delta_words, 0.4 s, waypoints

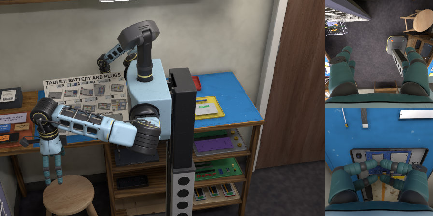R -322 1358 2023, 0 100 -1, 18 -1 -98, 3, tips 19 -10 109, 19 10 109, -19 10 109, -19 -10 109. L -344 939 968, 0 100 0, -13 0 99, 112, tips 19 66 131, 19 -66 131, -19 -66 131, -19 66 131. Base. Camera 2227, 0 59 81, 100 -1 0

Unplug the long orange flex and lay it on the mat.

R left 84 down 6 near 28 tipaway 0 close 1t500500500i500500500m500500500r500500500 L right 0 tipaway 0
